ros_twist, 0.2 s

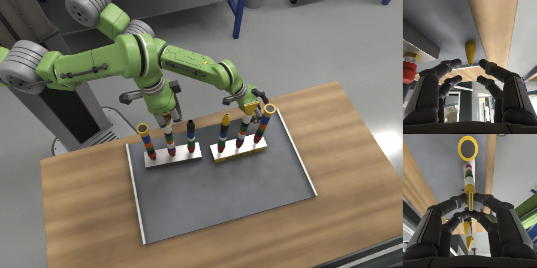R 574 165 313, 9 18 -98, -84 54 2, 8, tips 19 -10 145, 18 14 146, -18 4 146, -18 -6 146. L 673 497 69, 50 41 -77, -63 78 0, 31, tips 19 24 146, 18 -23 146, -18 -23 147, -18 23 147. Base. Camera 912 -56 992, -32 31 -89, 69 73 1

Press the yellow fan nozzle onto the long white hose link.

right_twist: {linear: {x: 0.000, y: 0.000, z: 0.000}, angular: {x: 0.00, y: 0.00, z: 0.00}}
right_gripper: {position: 0.009}
right_thumb: {thumb_x: 0.000, thumb_y: -0.028, thumb_z: 0.010}
right_index: {index_x: 0.000, index_y: 0.047, index_z: 0.013}
right_middle: {middle_x: 0.000, middle_y: 0.048, middle_z: 0.018}
right_ring: {ring_x: 0.000, ring_y: -0.047, ring_z: 0.016}
left_twist: {linear: {x: 0.002, y: 0.003, z: -0.059}, angular: {x: 0.00, y: 0.00, z: 0.00}}
left_gripper: {position: 0.022}
left_thumb: {thumb_x: 0.000, thumb_y: -0.021, thumb_z: 0.000}
left_index: {index_x: 0.000, index_y: 0.016, index_z: 0.000}
left_middle: {middle_x: 0.000, middle_y: 0.019, middle_z: 0.000}
left_ring: {ring_x: 0.000, ring_y: -0.019, ring_z: 0.000}
cmd_vel: {linear: {x: 0.000, y: 0.000}, angular: {z: 0.00}}
